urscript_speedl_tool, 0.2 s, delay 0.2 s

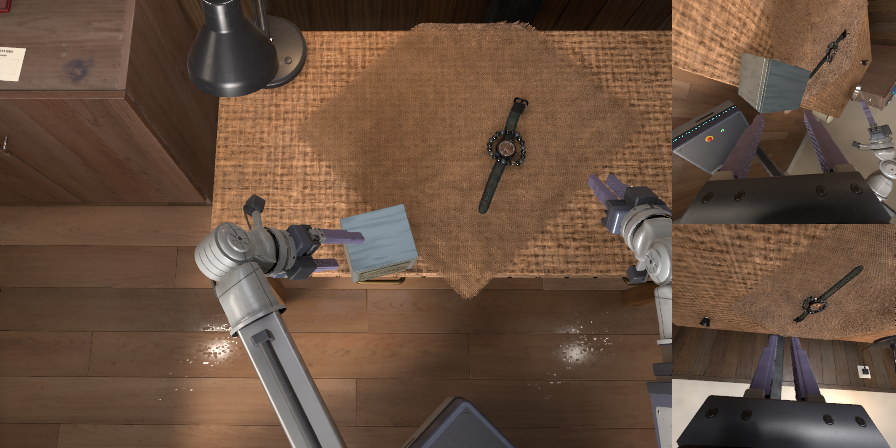R 431 897 310, -1 71 70, -100 0 -1, 19. L 0 903 195, 65 74 16, 60 -64 49, 58. Camera 1090, -1 97 26, 100 1 0

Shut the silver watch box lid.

speedl(in_tool([0.000, 0.000, 0.000, 0.00, 0.00, 0.00]), a=5) # right
rq_move(193) # right
speedl(in_tool([0.000, 0.000, 0.000, 0.00, 0.00, 0.00]), a=5) # left
rq_move(69) # left
